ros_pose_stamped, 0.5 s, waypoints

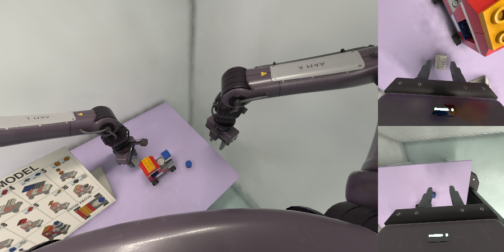R 402 -156 171, 0 0 -100, -84 -54 0, 43. L 424 221 49, 0 0 -100, -100 10 0, 48. Base. Camera 130 -8 665, 60 -7 -80, -12 -99 0
right_pose: {position: {x: 0.4020, y: -0.1562, z: 0.1713}, orientation: {x: 0.879, y: -0.477, z: -0.001, w: 0.000}}
right_gripper: {position: 0.0426}
left_pose: {position: {x: 0.4244, y: 0.2210, z: 0.0491}, orientation: {x: -0.672, y: 0.740, z: 0.002, w: 0.001}}
left_gripper: {position: 0.0476}
base: {forward: 0.0000, left: 0.0000, turn_left: 0.000}

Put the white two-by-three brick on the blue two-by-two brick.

right_pose: {position: {x: 0.4020, y: -0.1560, z: 0.1713}, orientation: {x: 0.879, y: -0.477, z: -0.001, w: 0.000}}
left_pose: {position: {x: 0.4263, y: 0.2214, z: 0.0197}, orientation: {x: -0.672, y: 0.740, z: 0.001, w: 0.001}}
base: {forward: 0.0001, left: 0.0000, turn_left: -0.001}
